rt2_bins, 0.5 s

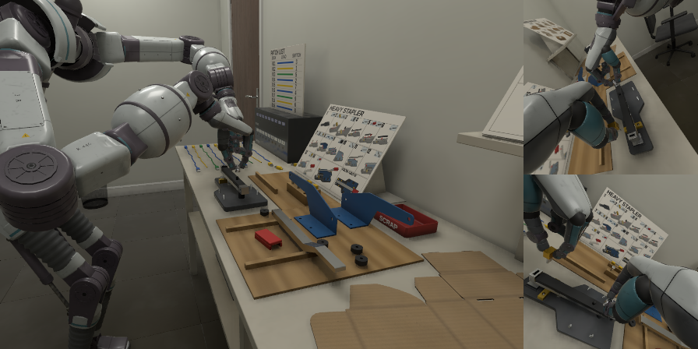R 598 -187 123, 4 0 -100, 98 19 4, 1, tips 22 43 153, 24 73 154, 9 56 79. L 588 -15 140, 1 0 -100, -37 93 0, 0, tips 22 -44 153, 24 -74 155, 9 -56 79. Camera 534 -1143 385, 14 95 -30, 99 -14 0

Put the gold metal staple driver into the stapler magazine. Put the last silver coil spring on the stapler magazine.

0 128 142 119 128 128 128 255 128 128 128 128 128 128 128 128 128 112 133 115 128 128 128 255 128 128 128 128 128 128 128 128 128
